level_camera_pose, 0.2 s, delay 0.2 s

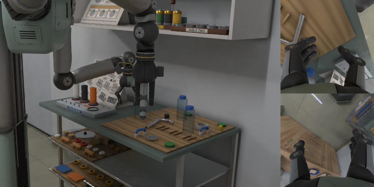R 19 293 1032, 0 100 0, 4 0 100, 126, tips 0 -75 145, 23 74 147, 0 74 147, -23 74 147. L -56 474 1775, 0 100 4, -100 0 -2, 60, tips 0 39 145, 23 -38 146, 0 -38 147, -23 -38 146. Base. Camera 614, 1 23 97, 100 -2 0
R505573508500600500504500600126t500500500i500500500m500500500r500500500 L486618694500600504400500498060t500500500i500500500m500500500r500500500 B500500500

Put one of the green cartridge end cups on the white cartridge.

L504622667501600503401501514061t500501500
